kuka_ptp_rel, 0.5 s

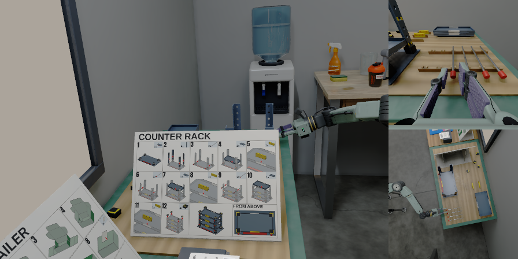R joints -7 99 113 82 155 66 -105, 957 -299 47, 94 0 -34, 0 -100 0, 24. Torso joints 616. Base. Camera 990 1215 627, 20 -92 -33, -98 -19 -7

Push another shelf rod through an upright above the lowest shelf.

PTP_REL {A1 0.53, A2 -1.24, A3 0.45, A4 -1.81, A5 0.90, A6 -0.97, A7 -0.11}
GRIP(22.7)
